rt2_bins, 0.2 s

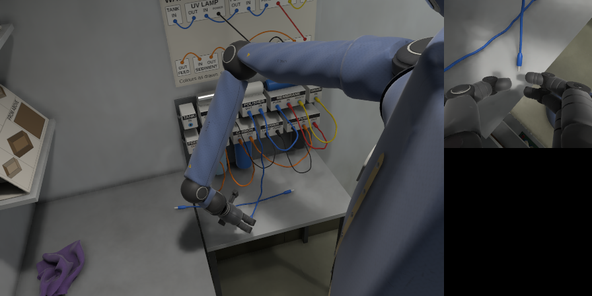R 575 -384 782, -11 -49 -87, -98 21 1, 22, tips 0 -23 159, 15 22 160, -15 22 160. Base. Camera 152 473 1883, 38 -70 -61, -91 -41 -9

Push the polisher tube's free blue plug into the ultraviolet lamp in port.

0 127 126 120 128 128 129 219 128 128 128 128 128 128 128 128 128 128 128 128
